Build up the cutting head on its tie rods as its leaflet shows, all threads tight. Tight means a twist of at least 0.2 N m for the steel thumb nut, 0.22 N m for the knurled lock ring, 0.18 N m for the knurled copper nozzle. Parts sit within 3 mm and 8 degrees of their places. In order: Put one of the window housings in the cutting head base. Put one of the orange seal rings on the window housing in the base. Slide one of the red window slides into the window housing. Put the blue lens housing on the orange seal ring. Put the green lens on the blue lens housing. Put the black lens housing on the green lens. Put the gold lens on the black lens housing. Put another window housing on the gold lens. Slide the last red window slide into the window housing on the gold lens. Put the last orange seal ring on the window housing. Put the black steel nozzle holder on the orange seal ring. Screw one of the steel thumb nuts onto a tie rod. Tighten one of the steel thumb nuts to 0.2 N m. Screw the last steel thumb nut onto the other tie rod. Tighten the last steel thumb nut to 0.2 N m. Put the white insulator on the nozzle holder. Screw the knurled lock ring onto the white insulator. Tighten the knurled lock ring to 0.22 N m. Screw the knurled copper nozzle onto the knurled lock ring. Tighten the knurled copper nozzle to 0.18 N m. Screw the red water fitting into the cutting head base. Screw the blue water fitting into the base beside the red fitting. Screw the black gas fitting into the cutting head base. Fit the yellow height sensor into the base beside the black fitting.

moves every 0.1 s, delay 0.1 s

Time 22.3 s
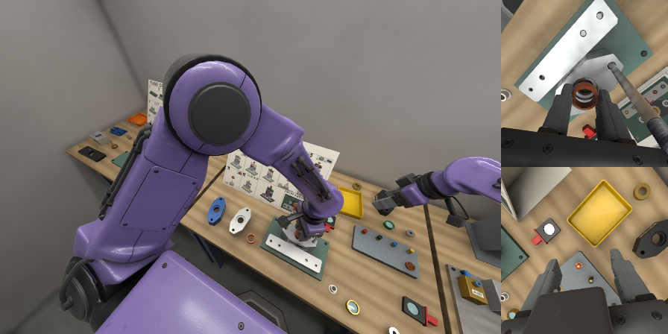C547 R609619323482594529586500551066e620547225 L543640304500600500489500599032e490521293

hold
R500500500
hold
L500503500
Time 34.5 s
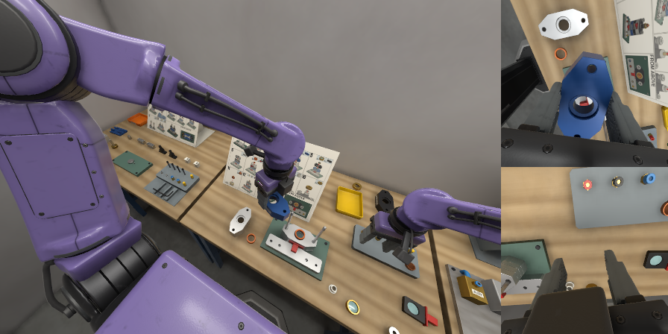C547 R599634296499600500592500461052e608531231 L522605313499600501577500563056e454508295

R565527538501497499500e517544525 L560503474499469499500
R565527538501497499500e512545527 L540514482500474499500
R564527538e508549530 L522517491500481499500
R558527535500498499500e503551530 L507513497
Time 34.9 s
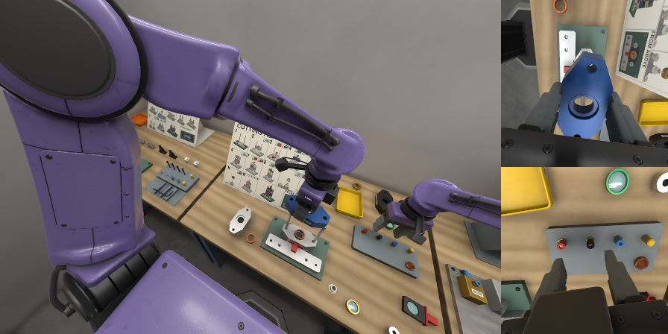C547 R620643309499600500594501465052e613546240 L540606306499600500554501584056e470509289

R549525530501498499500
R533523521501498499500 L500501500500499499500
R519519512501498499500
R508513505
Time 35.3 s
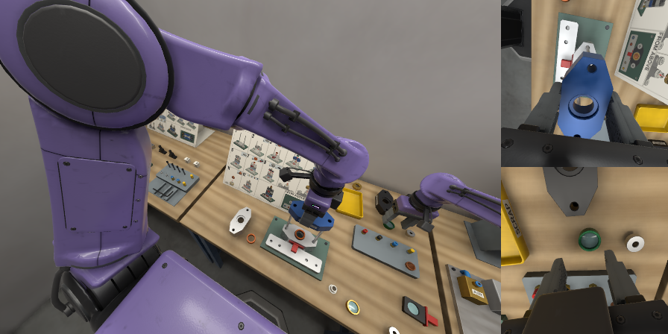C547 R636651318499600499594501467052e613560247 L541609305500600500549500587056e472509288

hold
hold
hold
hold
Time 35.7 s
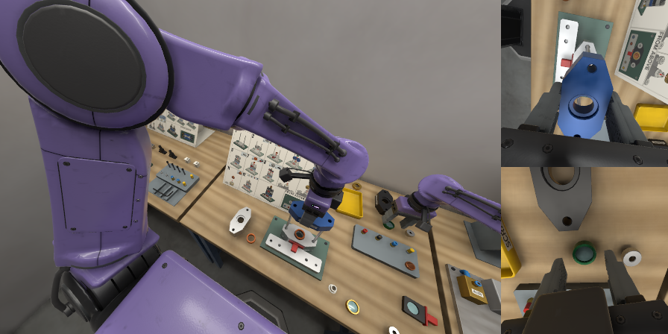C547 R638654319500600500595500468052e613561248 L541609305500600500549500587056e472509288

hold
R501506501 L500502499
R501512501 L499505499
R500517501 L499507499
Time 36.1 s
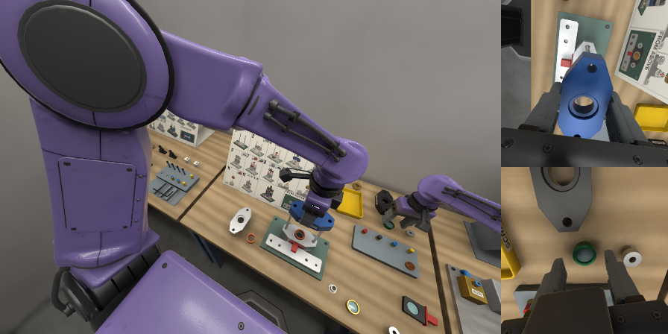C547 R638655320500600500595500468052e612563249 L541609305500600500549500587056e473509289

R500517501 L500508500
R500512500 L500513499
R500506500500500500469 L500519499
L499531499
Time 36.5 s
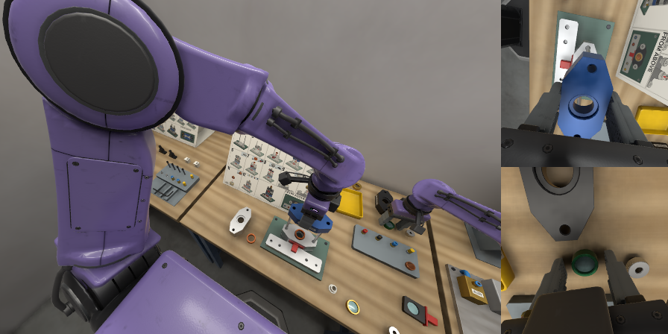C547 R638660320500600500595500468043e612566250 L541614305500600500548500587056e475510289

L500540500
L499547500
L500549500
L500544500
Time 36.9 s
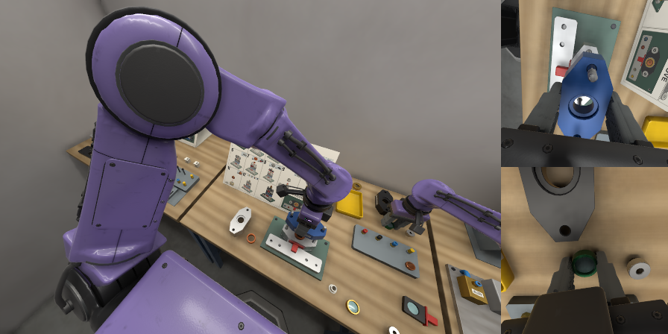C547 R638660320500600500595500468032e612566250 L541629305500600500549500587056e482515292

L500537500
L499526500
L499516500
L499507500
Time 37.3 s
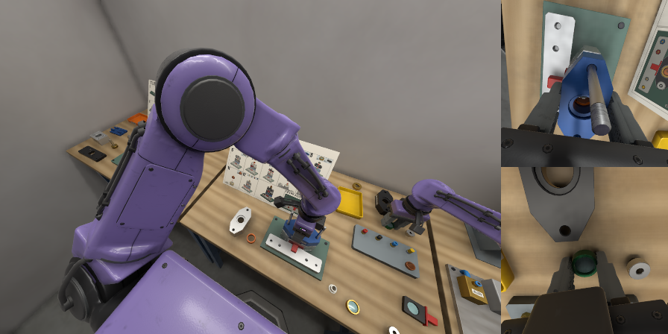C547 R638660320500600500595500468032e612566250 L541640305500600500549500587056e489520294

L500502499
hold
hold
L500501500500500500510
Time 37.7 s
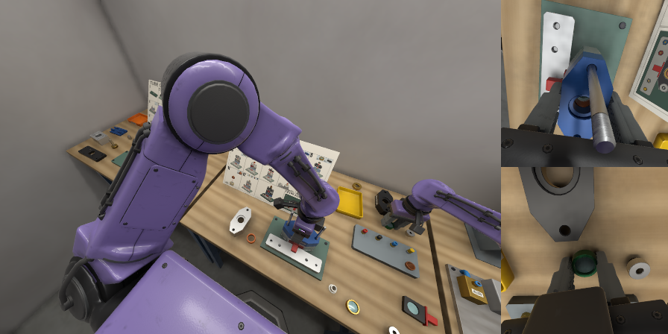C547 R638660320500600500595500468032e612566250 L541640305500600500549500587056e489521294

hold
hold
hold
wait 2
R499494499500499500500 L499494499
